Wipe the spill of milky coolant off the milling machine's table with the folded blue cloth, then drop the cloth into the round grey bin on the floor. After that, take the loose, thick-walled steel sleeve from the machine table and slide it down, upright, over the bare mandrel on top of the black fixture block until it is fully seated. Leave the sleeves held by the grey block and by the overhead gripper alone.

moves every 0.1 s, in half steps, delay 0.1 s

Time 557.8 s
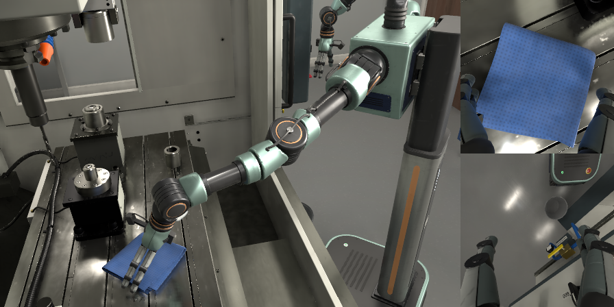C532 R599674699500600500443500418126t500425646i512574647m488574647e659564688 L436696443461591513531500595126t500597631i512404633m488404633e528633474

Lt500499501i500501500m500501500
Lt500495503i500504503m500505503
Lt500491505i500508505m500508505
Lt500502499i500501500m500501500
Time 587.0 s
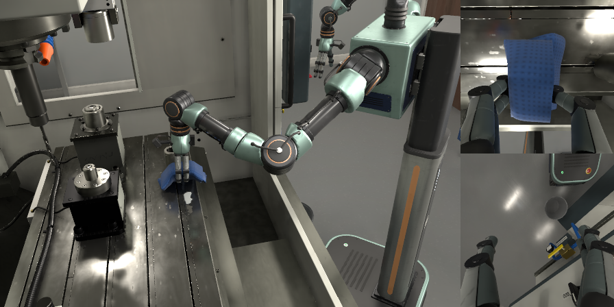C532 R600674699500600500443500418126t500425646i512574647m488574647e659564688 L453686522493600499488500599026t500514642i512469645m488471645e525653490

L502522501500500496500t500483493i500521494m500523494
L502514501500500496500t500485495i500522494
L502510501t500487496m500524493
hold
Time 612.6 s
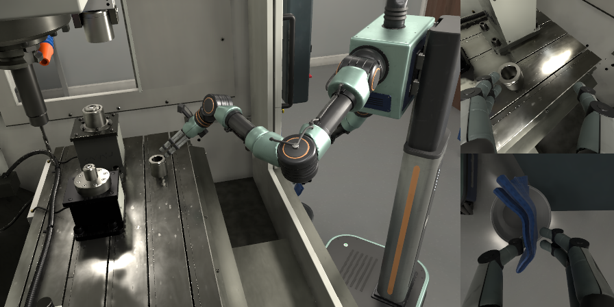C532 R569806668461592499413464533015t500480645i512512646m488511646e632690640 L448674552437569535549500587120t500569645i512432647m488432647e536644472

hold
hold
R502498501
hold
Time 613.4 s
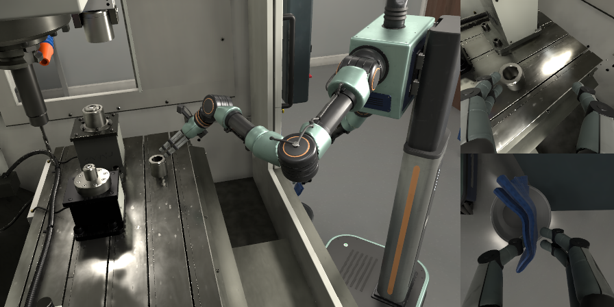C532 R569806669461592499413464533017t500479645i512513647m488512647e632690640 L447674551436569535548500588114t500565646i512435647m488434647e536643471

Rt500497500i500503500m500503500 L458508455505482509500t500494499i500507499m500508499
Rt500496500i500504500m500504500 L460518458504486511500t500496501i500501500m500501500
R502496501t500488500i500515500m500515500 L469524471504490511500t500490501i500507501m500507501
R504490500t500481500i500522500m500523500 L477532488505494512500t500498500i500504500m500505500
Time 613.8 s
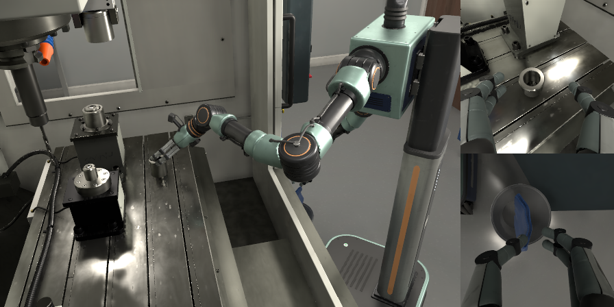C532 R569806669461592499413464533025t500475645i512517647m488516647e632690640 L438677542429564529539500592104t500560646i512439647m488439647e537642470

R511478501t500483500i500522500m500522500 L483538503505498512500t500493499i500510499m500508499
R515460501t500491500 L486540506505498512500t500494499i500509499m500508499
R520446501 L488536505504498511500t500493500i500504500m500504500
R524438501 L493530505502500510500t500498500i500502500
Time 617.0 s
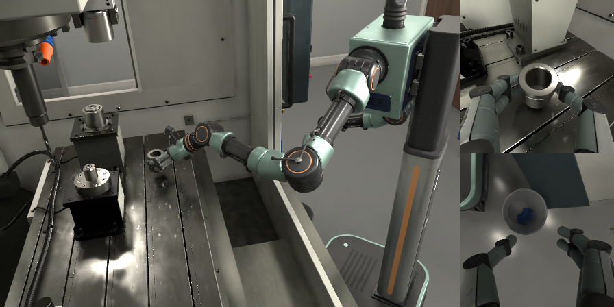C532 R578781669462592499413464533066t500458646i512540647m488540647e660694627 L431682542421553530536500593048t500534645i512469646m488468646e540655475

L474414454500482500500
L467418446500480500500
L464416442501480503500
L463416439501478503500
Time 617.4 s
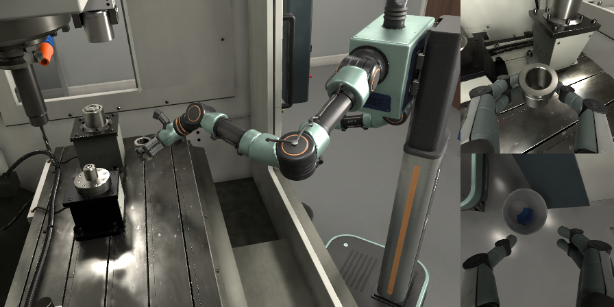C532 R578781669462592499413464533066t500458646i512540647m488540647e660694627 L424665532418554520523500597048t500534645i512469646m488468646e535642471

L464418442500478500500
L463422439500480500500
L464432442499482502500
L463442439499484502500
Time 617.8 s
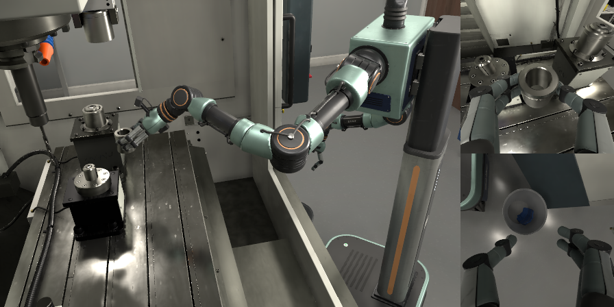C532 R578781669462592499413464533066t500458646i512540647m488540647e660694627 L415649518416554507508500600048t500534645i512469646m488468646e531637473

L463456439499488502500
L462472437499492502500
L463482435
L462488437
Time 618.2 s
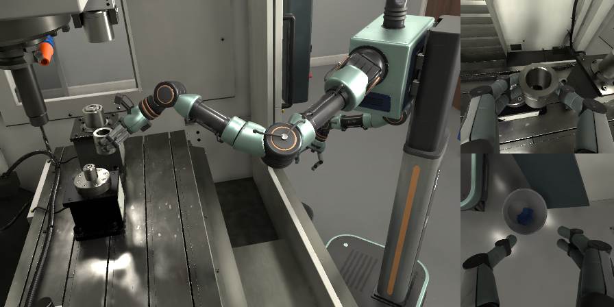C532 R578781669462592499413464533066t500458646i512540647m488540647e660694627 L405642504416554500500500600048t500534645i512469646m488468646e526638479

L465492440
L474496454
L485494472
L495492487
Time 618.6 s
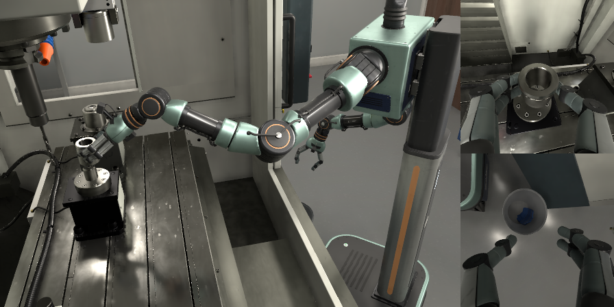C532 R578781669462592499413464533066t500458646i512540647m488540647e660694627 L397642492416554501500500600048t500534645i512469646m488468646e522638484

L504490496
hold
hold
hold
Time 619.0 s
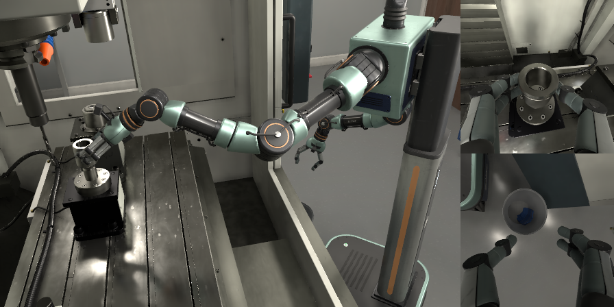C532 R578781669462592499413464533066t500458646i512540647m488540647e660694627 L396642491415553500500500600048t500534645i512469646m488468646e521637485

hold
hold
hold
L507490504
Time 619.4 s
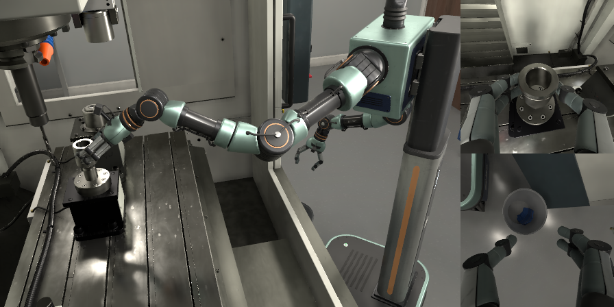C532 R578781669462592499413464533066t500458646i512540647m488540647e660694627 L396642491415553500500500600048t500534645i512469646m488468646e521637485

hold
hold
hold
L505500498499500497500
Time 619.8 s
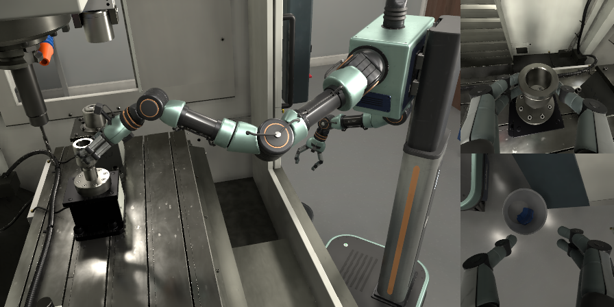C532 R578781669462592499413464533066t500458646i512540647m488540647e660694627 L396642491415553500500500600048t500534645i512469646m488468646e521637485

L505508498499500493500
L506510501
L506510501
L506510501500500500500
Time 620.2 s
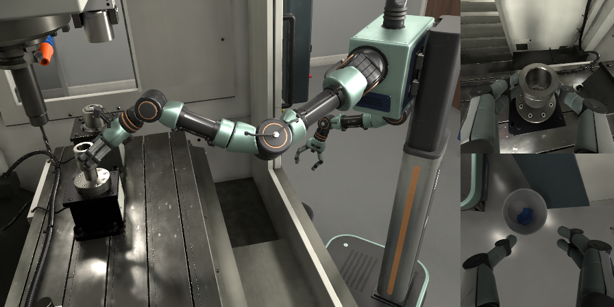C532 R578781669462592499413464533066t500458646i512540647m488540647e660694627 L396645491417556500500500600048t500534645i512469646m488468646e520638486

L507508499
L506504501
L506500501
hold
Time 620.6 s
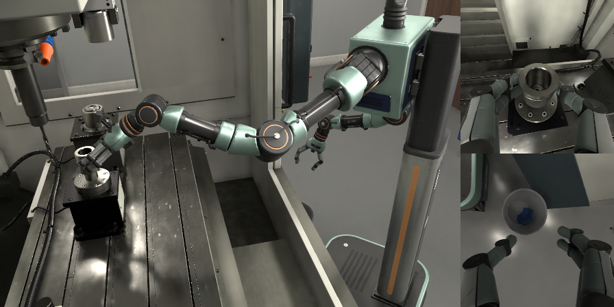C532 R578781669462592499413464533066t500458646i512540647m488540647e660694627 L396648490417556500500500600048t500534645i512469646m488468646e521639486

hold
hold
hold
hold
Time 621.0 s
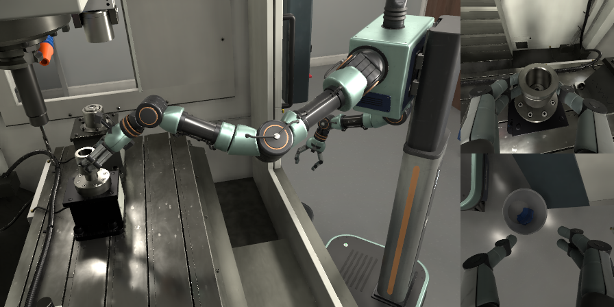C532 R578781669462592499413464533066t500458646i512540647m488540647e660694627 L396648490417556500500500600048t500534645i512469646m488468646e521639486

hold
hold
L506496501
L506502501
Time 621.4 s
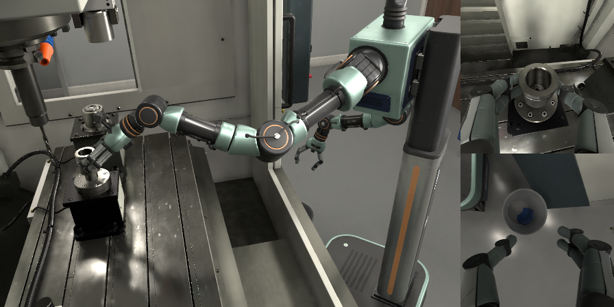C532 R578781669462592499413464533066t500458646i512540647m488540647e660694627 L396648490417556500500500600048t500534645i512469646m488468646e521639486

L508512502
L506520501
L506520501
L508514502
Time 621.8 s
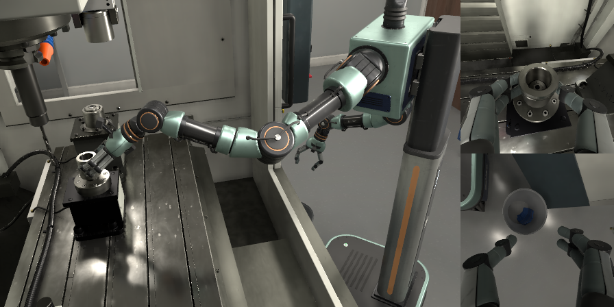C532 R578781669462592499413464533066t500458646i512540647m488540647e660694627 L396653490417556500500500600048t500534645i512469646m488468646e522640485

L508506502
L508500502
hold
hold
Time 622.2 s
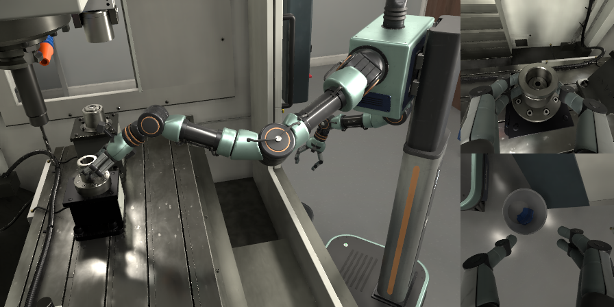C532 R578781669462592499413464533066t500458646i512540647m488540647e660694627 L396655490417556500500500600048t500534645i512469646m488468646e522641485

L506496501t500484496i500513497m500514497
L506492501t500501500i500501500m500501500
L511486501501500498500t500501500i500499500m500499500
L517478502500500496500
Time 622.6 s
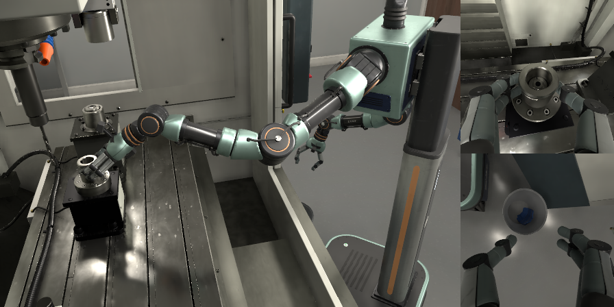C532 R578781669462592499413464533066t500458646i512540647m488540647e660694627 L396655490418557500500500600051t500536645i512468647m488467647e522641485

L526466502500500491500t500501500i500499500m500498500
L531458500500500487500m500499500
L533450501500500482500t500509500i500489500m500490500
L535446502500500482500t500517500i500481500m500482500
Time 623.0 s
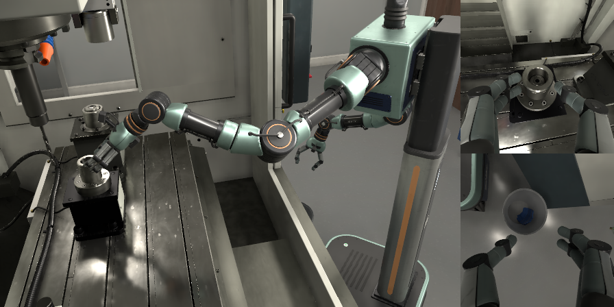C532 R578781669461592499413464533066t500458646i512540647m488540647e660694627 L402647490422563500500500600054t500537645i512466647m488466647e522638483

L538442501500500482500t500522500i500477500m500477500
L538444499500500482500t500516500
L529458501500500487500
L519474503500500491500m500496500
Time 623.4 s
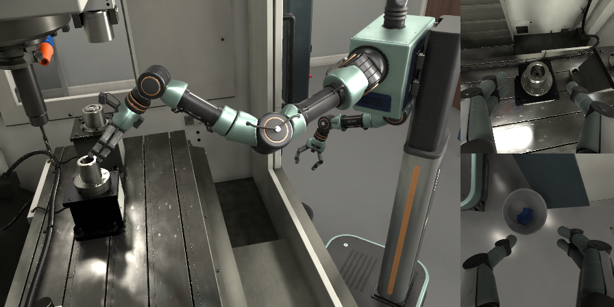C532 R578781669461592499413464533066t500458646i512540647m488540647e660694627 L409636490431572500500500600098t500559646i512443647m488443647e519633485

L511486501
Lm500499500
hold
hold
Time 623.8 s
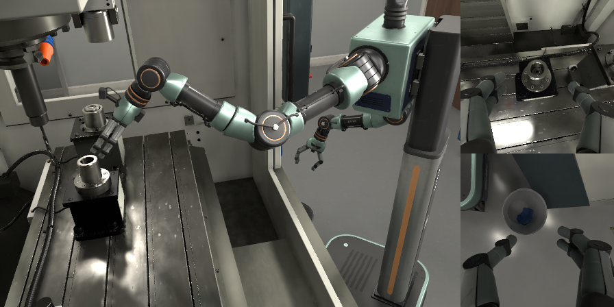C532 R578781669461592499413464533066t500458646i512540647m488540647e660694627 L410634491433574500500500600102t500560646i512442647m488441647e518631487

hold
hold
hold
L502498501
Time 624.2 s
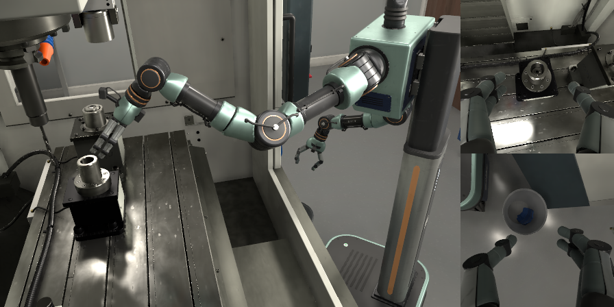C532 R578781669461592499413464533066t500458646i512540647m488540647e660694627 L410634491433574500500500600102t500560646i512442647m488441647e518631487

hold
L502498501
hold
hold
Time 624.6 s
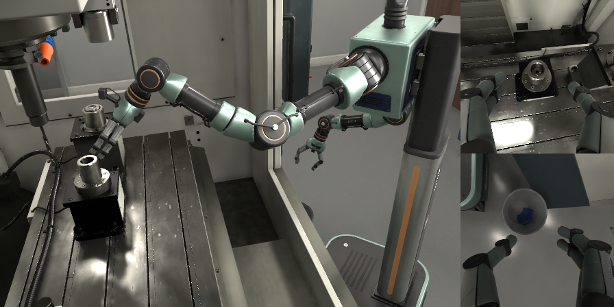C532 R578781669461592499413464533066t500458646i512540647m488540647e660694627 L410634491433574500500500600102t500560646i512442647m488441647e518631487

hold
hold
hold
hold
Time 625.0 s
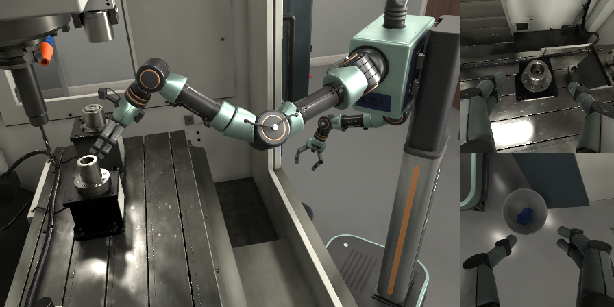C532 R578781669461592499413464533066t500458646i512540647m488540647e660694627 L410634491433574500500500600102t500560646i512442647m488441647e518631487

hold
hold
hold
hold
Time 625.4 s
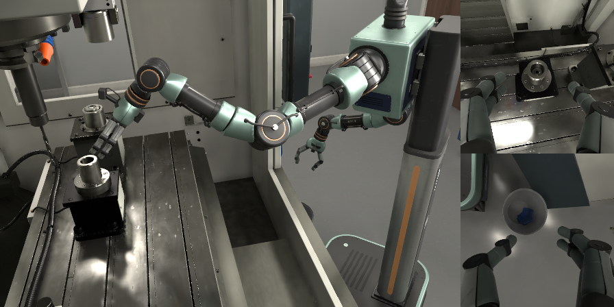C532 R578781669461592499413464533066t500458646i512540647m488540647e660694627 L410634491433574500500500600102t500560646i512442647m488441647e518631487

hold
hold
hold
hold
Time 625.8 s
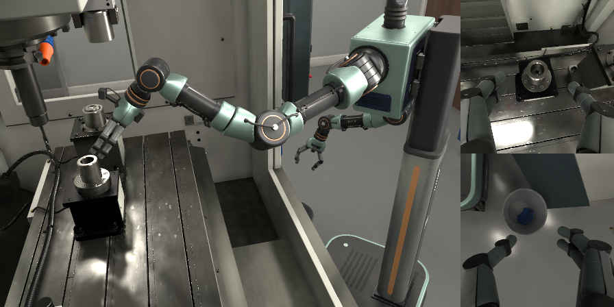C532 R578781669461592499413464533066t500458646i512540647m488540647e660694627 L410634491433574500500500600102t500560646i512442647m488441647e518631487

hold
